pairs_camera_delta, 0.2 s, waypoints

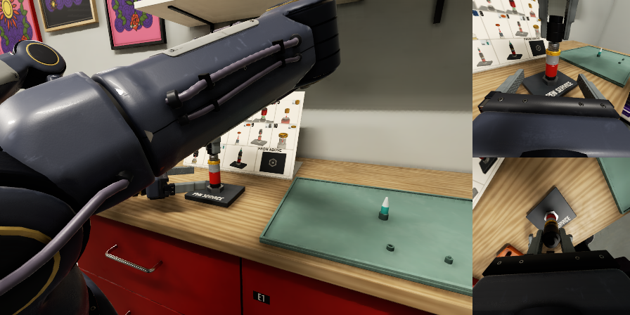R -61 -27 622, 3 96 28, 48 24 -84, 32. L -108 51 625, 92 -4 39, 39 26 -89, 110. Base. Camera 288, -3 -96 -29

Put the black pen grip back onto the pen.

R: position x=+0 y=+2 z=+0 grip=-32 | L: position x=+0 y=+0 z=+0 rotation rx=+0.1 ry=+0.0 rz=-0.1 | base forward=+0 left=+0 turn_left=+0.0
